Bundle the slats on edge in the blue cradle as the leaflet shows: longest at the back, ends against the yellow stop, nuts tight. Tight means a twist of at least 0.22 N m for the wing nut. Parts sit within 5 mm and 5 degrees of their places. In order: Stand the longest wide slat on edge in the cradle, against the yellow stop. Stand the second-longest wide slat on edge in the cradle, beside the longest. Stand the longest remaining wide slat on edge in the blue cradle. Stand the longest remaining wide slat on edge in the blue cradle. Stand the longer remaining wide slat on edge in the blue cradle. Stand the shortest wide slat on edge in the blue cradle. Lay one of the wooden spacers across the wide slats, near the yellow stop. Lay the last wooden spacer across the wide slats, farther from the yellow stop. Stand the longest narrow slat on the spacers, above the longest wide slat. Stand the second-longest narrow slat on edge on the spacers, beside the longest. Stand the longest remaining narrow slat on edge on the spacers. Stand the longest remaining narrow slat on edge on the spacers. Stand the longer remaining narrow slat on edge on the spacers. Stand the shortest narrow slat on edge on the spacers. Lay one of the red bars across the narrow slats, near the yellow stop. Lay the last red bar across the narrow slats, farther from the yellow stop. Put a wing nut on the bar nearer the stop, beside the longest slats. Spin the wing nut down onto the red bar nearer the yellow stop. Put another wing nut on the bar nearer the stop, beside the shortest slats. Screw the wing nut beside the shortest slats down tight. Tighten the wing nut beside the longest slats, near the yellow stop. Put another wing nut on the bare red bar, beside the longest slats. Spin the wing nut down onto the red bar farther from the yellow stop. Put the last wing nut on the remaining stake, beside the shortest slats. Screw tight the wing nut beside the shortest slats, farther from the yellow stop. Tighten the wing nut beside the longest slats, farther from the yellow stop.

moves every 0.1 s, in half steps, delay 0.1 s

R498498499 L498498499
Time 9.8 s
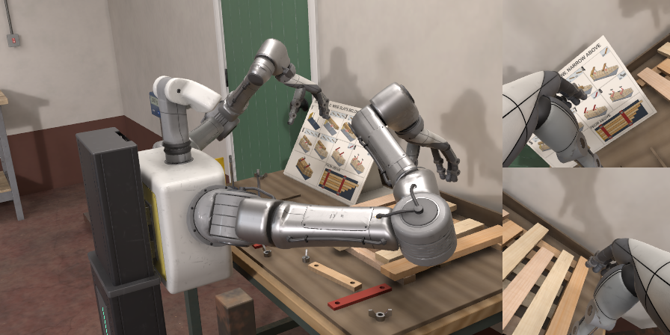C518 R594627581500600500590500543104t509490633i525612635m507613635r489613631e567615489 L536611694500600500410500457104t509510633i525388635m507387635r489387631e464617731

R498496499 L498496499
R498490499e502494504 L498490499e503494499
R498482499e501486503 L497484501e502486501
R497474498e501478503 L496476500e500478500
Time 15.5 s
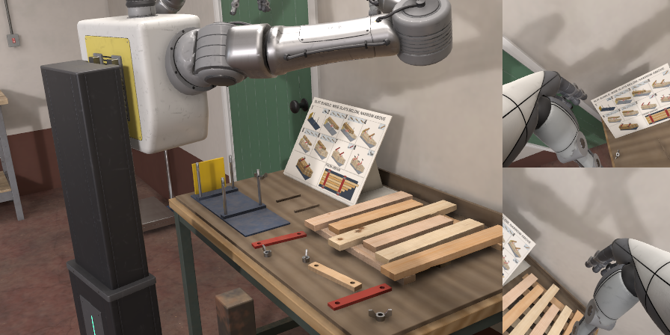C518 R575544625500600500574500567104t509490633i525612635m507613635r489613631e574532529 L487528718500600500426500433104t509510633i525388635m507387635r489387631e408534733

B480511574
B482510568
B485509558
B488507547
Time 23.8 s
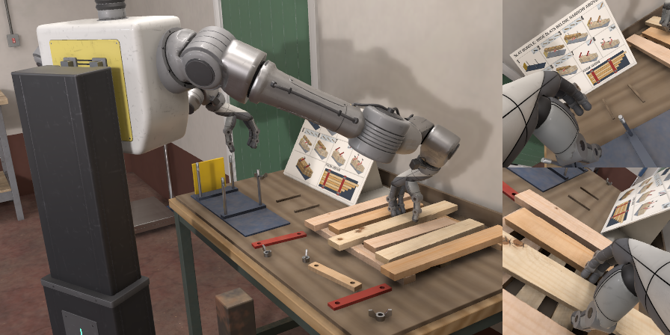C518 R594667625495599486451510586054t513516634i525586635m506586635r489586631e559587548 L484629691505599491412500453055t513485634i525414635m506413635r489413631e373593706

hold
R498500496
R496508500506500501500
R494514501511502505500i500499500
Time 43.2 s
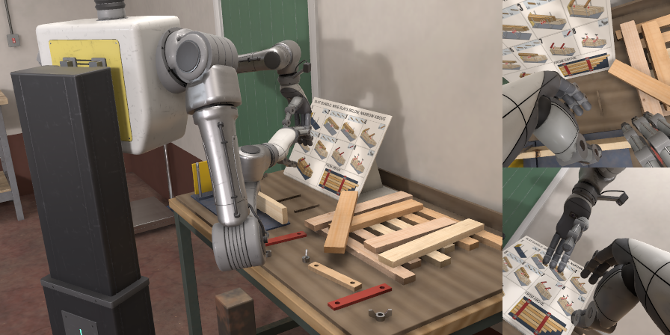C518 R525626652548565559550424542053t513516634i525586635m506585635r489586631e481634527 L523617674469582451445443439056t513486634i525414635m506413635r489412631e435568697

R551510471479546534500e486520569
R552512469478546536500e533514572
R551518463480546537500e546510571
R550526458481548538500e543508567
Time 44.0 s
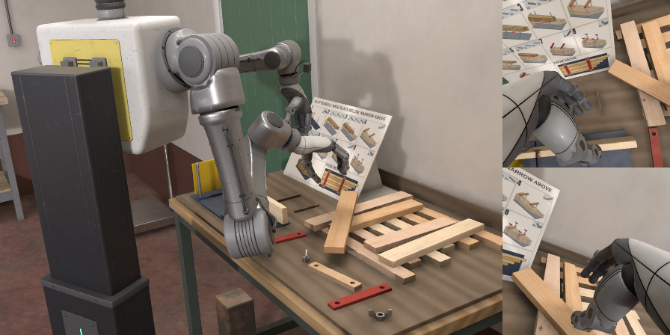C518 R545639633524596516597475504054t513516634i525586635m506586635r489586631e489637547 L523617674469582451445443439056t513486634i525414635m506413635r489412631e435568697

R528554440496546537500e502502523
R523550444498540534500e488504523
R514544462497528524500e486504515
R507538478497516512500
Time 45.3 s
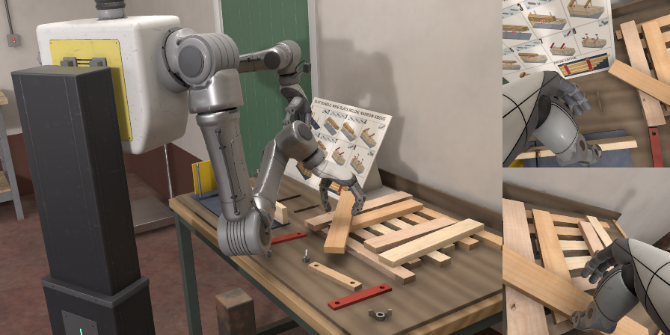C518 R549658621503600510597500474054t513516634i525586635m506586635r489586631e484638549 L523617674469582451445443439056t513486634i525414635m506413635r489412631e435568697

R497526498e521496478
R498522499e521496482
R498518499e511498490
R497516498e503498495
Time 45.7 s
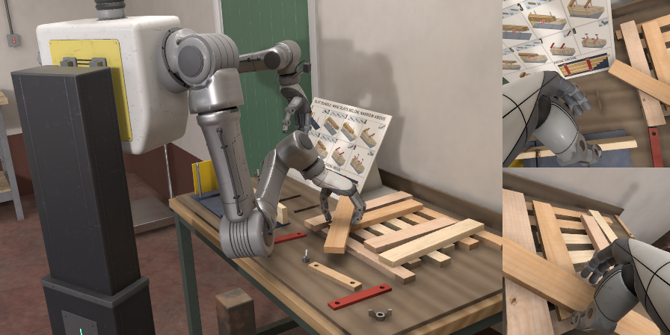C518 R549664621503599510597500474054t513516634i525586635m506586635r489586631e487637545 L523617674469582451445443439056t513486634i525414635m506413635r489412631e435568697

R496510500
hold
hold
hold
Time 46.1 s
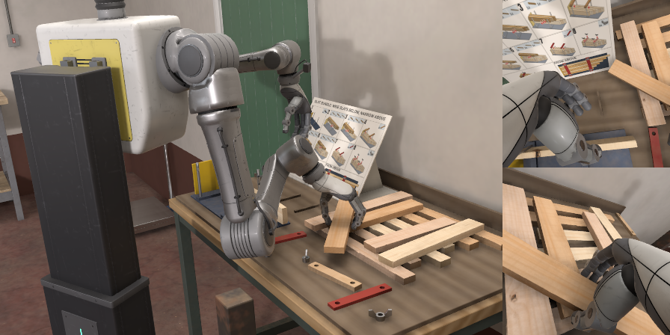C518 R549666621503599510597500474054t513516634i525586635m506586635r489586631e487637544 L523617674469582451445443439056t513486634i525414635m506413635r489412631e435568697

Rt501504500i500497500m500497500r500496500
Rt501506500i500495500m500495500r500495500
Rr500495500
Rt500499500i500496500m500495500r500495500
Rt500505500i499498500m500499500r500499500
Rt501519497i499492499m500496499r500498500
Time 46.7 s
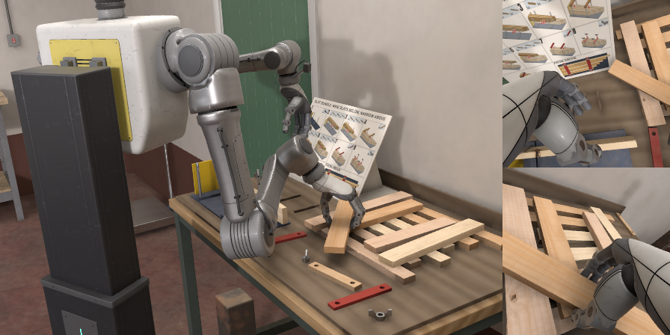C518 R549666621503599510597500474048t513517634i525581635m506581635r489581631e487637544 L523617674469582451445443439056t513486634i525414635m506413635r489412631e435568697

Rt503533492i498486497m500494498r500496499
R497492501t503535490i499483496m500491497
R497470501t503535490i499481496m500489497r500494499
R496448502502498497500t503534490
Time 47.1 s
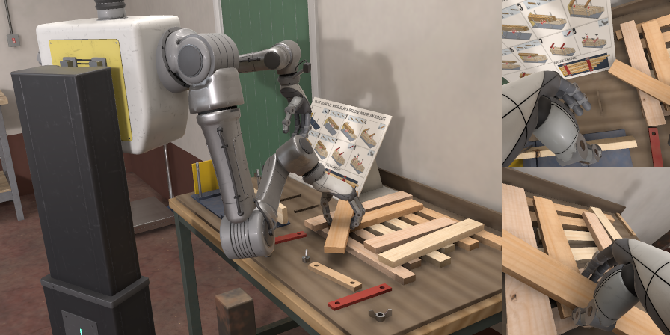C518 R549665621503600510597500474044t514521634i525581635m507582635r489582631e487637545 L523617674469582451445443439056t513486634i525414635m506413635r489412631e435568697

R488436509506488487500t503534490
R478436520508474476500t503534490e515494472
R470440526510464464500t503534490e520490449
R465448530512456458500t503534490 L497496498
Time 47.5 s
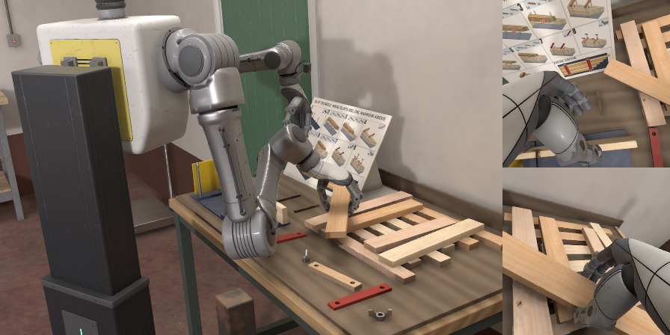C518 R547653624513598514598489486044t514521634i525581635m507581635r489581631e490636540 L523617674469581451445443439056t513486634i525414635m506413635r489412631e435568697

R464452532514452455500t503534490
R463452533514452455500t503535490
R460454541515452453500t503535490e538470439
R456456548515450453500t503535490e548470452
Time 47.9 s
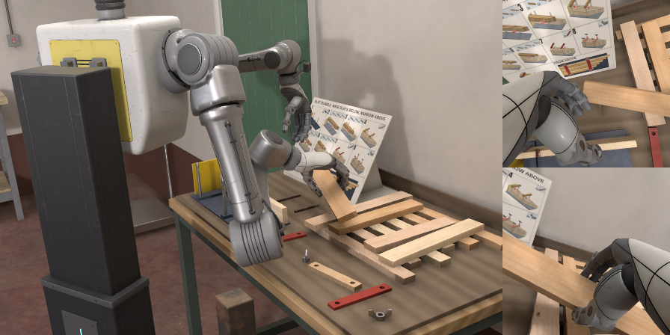C518 R541642632536588531589458516044t514520634i525580635m507581635r489581631e495632526 L523617673469582451445443439056t513486634i525414635m506413635r489412631e435568697

R450458561516450456500t503535489e552476473
R446460572515450457500t503535489e554482496
R445464581515452457500t503535489e557486519
R448470580513458461500t503535490e555490532
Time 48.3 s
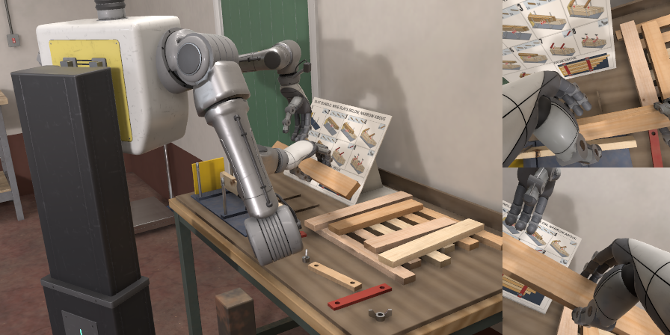C518 R531633646548570553561430537044t514521634i525580635m507581635r489581631e505628525 L523617674469582451445443439056t513486634i525414635m506413635r489412631e435568697

R458478564511468471500t503535490
R471484543506478483500t503535490 L497498498
R486492519503488492500t503535489
Rt503535489
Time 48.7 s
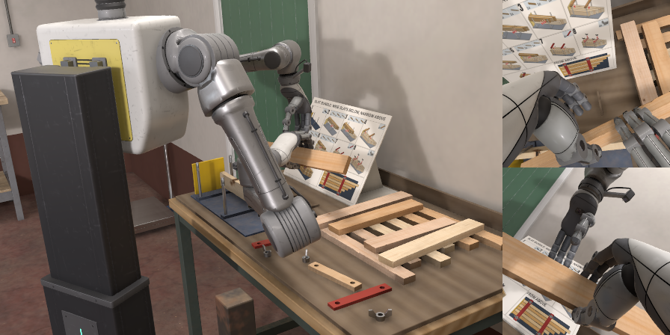C518 R524629658548558566539419543044t514520634i525580635m507581635r489581631e511627530 L523617674469582451445443439056t513486634i525414635m506413635r489412631e435568697

Rt503535489
Rt503535490
Rt503535490 L496502500t500498500i500502500m500502500r500502500
Rt503535490 L489516491497502498500t501495500i500505500m500505500r500505500
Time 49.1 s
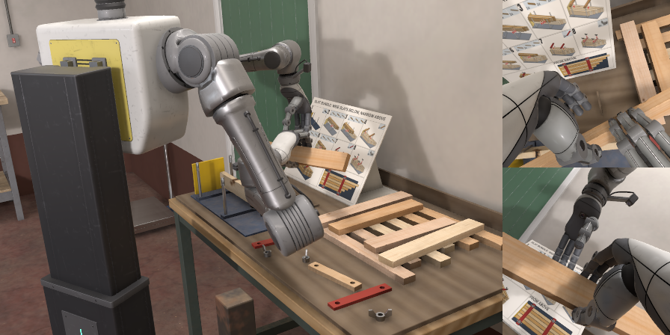C518 R524629658547558567539418543044t514521634i525580635m507581635r489581631e511627529 L523617673469582451445443439056t513485634i525414635m506413635r489412631e435569697

Rt503535490 L482532484495504497500t501492500i500508500m500508500r500509500
Rt503535490 L479536480t502490500i500510500m500510500r500510500
R496496500t503535490 L483530482t502489500i500511500m500511500r500511500
Rt503535490 L490516489t502490500i500511500m500511500r500511500
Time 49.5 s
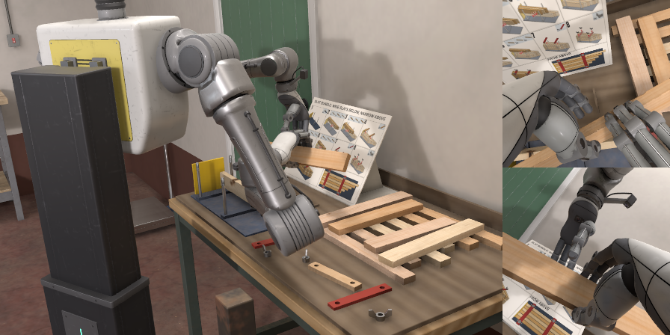C518 R524629659547558567539418543044t514520634i525580635m507581635r489581631e511627529 L520623670470581450443442442038t514477634i525423635m506422635r489422631e432574697

Rt503535489 Lt501491500i500511500m500512500r500511500
Rt503535490 Lt501491500i500505500m500505500r500505500
Rt503535490 Lt500497500i500505500m500505500r500505500
Rt503535490 Lt500501500m500503500
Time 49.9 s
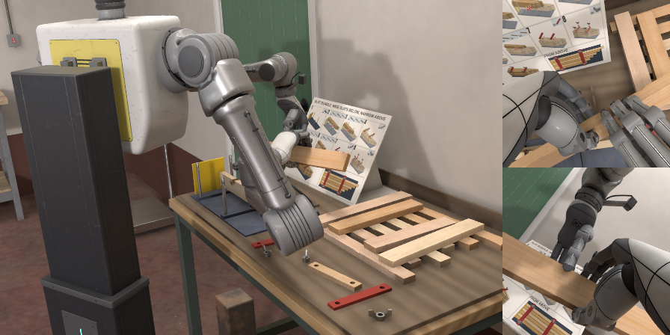C518 R524628658547558567539418543044t514520634i525580635m507581635r489581631e511627529 L520625670469581450443442441017t516466634i525433636m506433636r489433632e432575697

Rt503535490 Lt500491497i499508498m500505498r500506500
Rt503535489 Lt502477492i498513495m500507497
Rt503535490 Lt504467486i497517492m500509495r500506498
Rt503535490 L497498498t503469487m500508496r500507497
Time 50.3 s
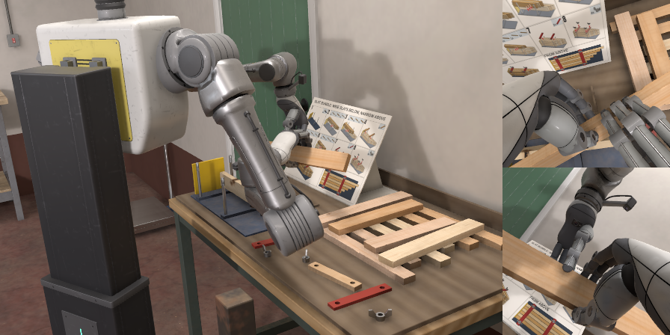C518 R524628658547558567539418543044t514521634i525580635m507581635r489581632e511627529 L520625670469581450443442441013t516465634i525436635m506436635r489436632e432575697

Rt503535490 Lt503468487i498518493m500510496
R496498500501500498500t503535490 L496498500t503469486r500506498
Rt503535490 Lt503469486
Rt503535490 Lt503469487i497517493m499509496
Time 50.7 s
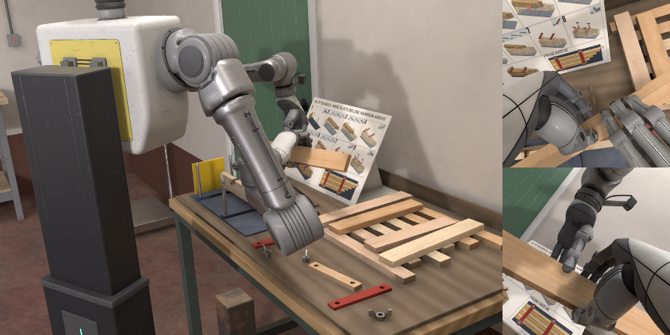C518 R524628659547557567538418542044t514521634i525580635m507581635r489581632e511627529 L520625670469581450443442442012t516465634i526437635m507436635r489437632e431575697

Rt503535490 Lt503471488i497516493
Rt503535490 Lt503472489i497515494m499508497
Rt503535490 Lt502474490i497514495
Rt503535490 L497498498t502475490m500507497
Rt503535490 L498498496t502476491i498513495
Rt503535490 Lt502476491r500505498
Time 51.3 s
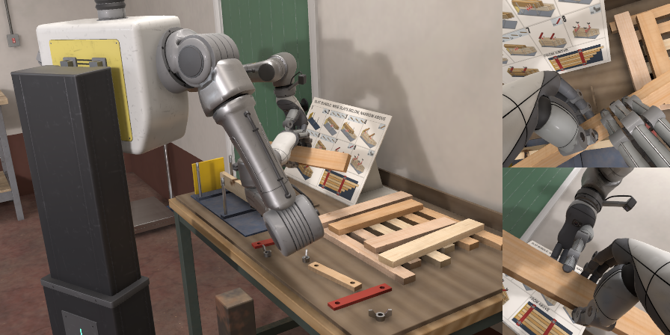C518 R524628658547557567538418543044t514520634i525580635m507581635r489581632e511627529 L520625670470581450443442442013t516465634i524436635m506436635r489437632e431575697

Rt503535490m499490498 Lt502477491
Rt503535489 Lt502476491
Rt503535489 Lt502476491
Rt501518497i499491499m500495499r500497499 Lt502473490i498514495
Rt500500501i500499500m501500500r501500500 Lt502473490r500506498
R497496498t500499500i500501500m500501500r500501500 Lt502473489i498515494
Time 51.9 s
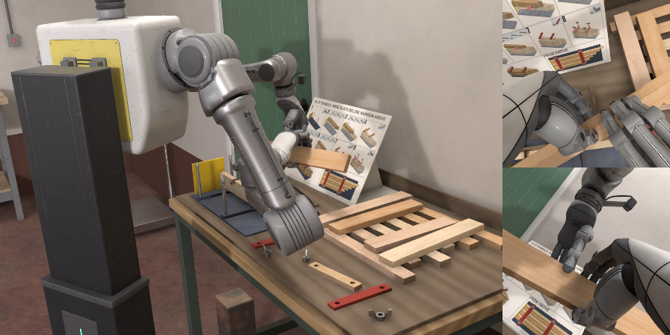C518 R524628658547557567538418542046t513519634i525581635m507581636r489581631e511627529 L520625670470581450443442442013t516465634i524436635m506436635r489437632e432575697

R495496497 Lt502473490
R495496497t500501499i500501500m500502500r500502500 Lt502474490i499515494
Ri500501500r500502500 Lt502474490
R491488488t500497500i500505500m500505500r500505500 Lt501475490
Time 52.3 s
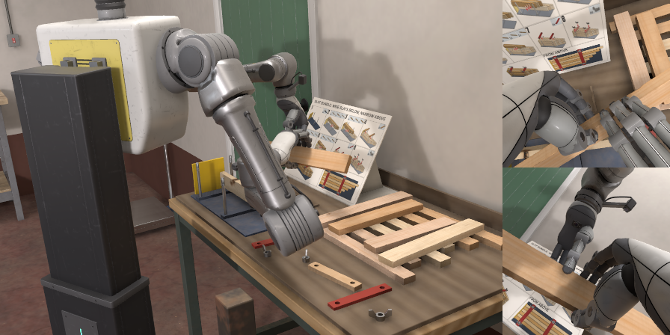C518 R523628658547557567538418542049t513517634i525582635m507583636r489583632e511627529 L520625669470581450443442442013t516465634i525436635m506436635r489437632e432575696

R485476467500498500500t499496500m500504500r500504500 Lt501475491i498514495
R494470456492490502500t500497500m500502500r500502500 L487494506t501475491i498513495
R512472458477474502500t500500499i499500500e577438449 L471488520t501475491
R528476466465460504500t500502500e627398452 L456484534501502498500t501476491
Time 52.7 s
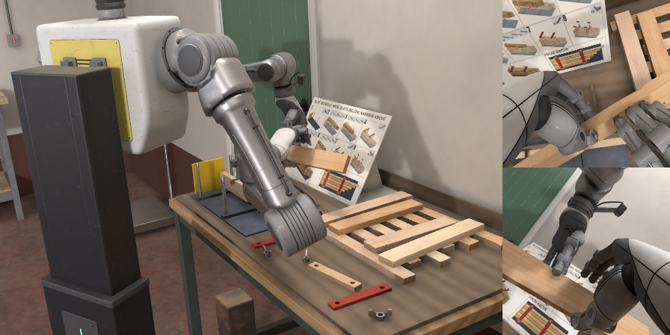C518 R523624651541563567535422552056t513514634i525586635m507586636r489586632e517620520 L517624671470581450443442441013t516465634i525436635m506436635r489437632e429575698

R536478473460454504500i500499500e653360463 L445488543503504495500t501476491m500506497
R536480476457450504500 L433494543511510486500t501477491
R536482476455450505500 L419506539520516475500t501476491
R535482477455450505500 L404516532527522465500t501476491
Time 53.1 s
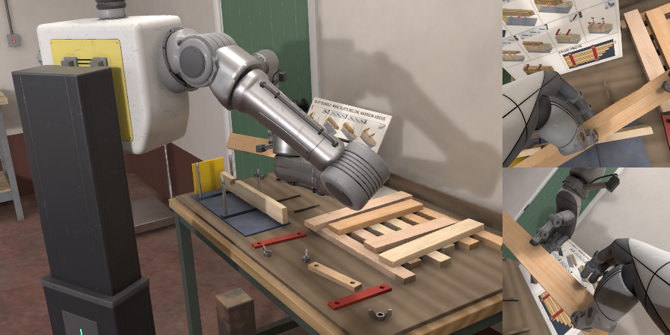C518 R530621645517582554513443581054t513516634i525585635m507586636r489586632e548587515 L505624680475588459434454441013t516465634i525436635m507436635r489438632e412577707

R534480476455450505500 L396522532530526460500t501475490
R532480480460456504500 L406520526527524465500t501474490
R528484485469468504500 L432516519519518477500t501474490i498514494
R525490487476476504500e524400536 L455512512513512482500t501474490m499507497
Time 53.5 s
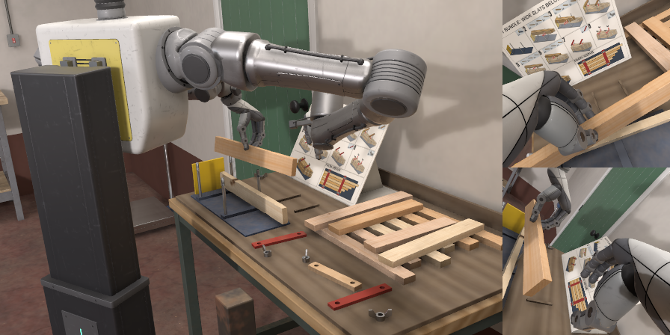C518 R536618640501595532487468594054t513516634i525585635m507586636r489586632e563549522 L487628687493598480417483447013t516465634i525436635m507436635r489437632e385585711

R522494488479478503500e516416538 L463510510511510486500t501474490e439510500
R518496490479478503500e515420544 L463510510510508487500t501473489e443506497
R517498496483482501500 L471504508508506491500t502472489i497515494r500506497
R514504500485484502500 L481502505504504493500t502472488
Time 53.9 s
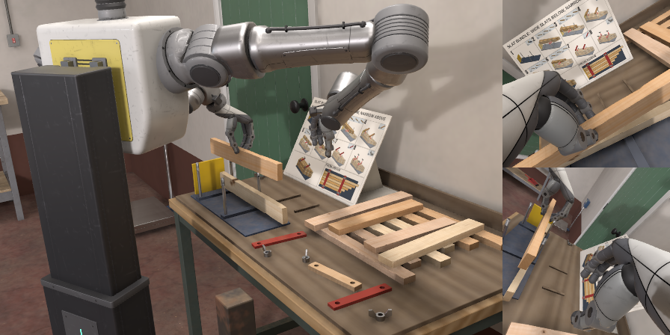C518 R541618638495598519473481594054t513516634i525585635m507586636r489586632e565533529 L481630689501599488413495451013t516465634i525436635m506436635r489438632e373586710

R516506501486486500500 L487502502502502497500t502471488i498516494
R519506500486486500500e508440566 L489502503502502497500t502471488m500507497r500505498
R522508499486486500500e506438570 L489500503502502497500t502470488i498517493m500508497
R520506498484486499500e504442573 L487500502502502497500t501472488m500507497r500505498
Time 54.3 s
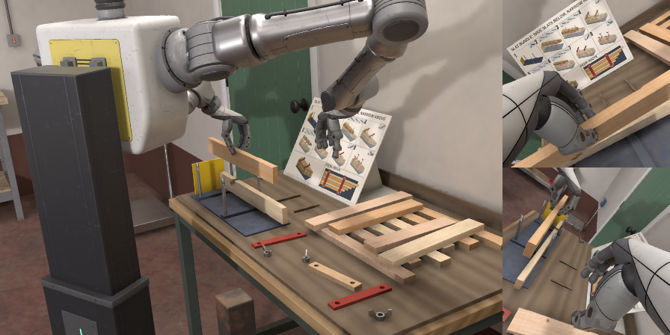C518 R545621638492599509464488592054t513516634i525585635m507586636r489586632e567521541 L480631690504599489412498453013t516465634i526436635m506436635r489438631e370587710

R531522510484484499500e510482575 Lt501473489i497515494
R553554528481480500500e521546576 Lt501474490
R570584546485482502500e524586586 L498498499t501475491i498514495m500506498
R577600555 Lt501475491
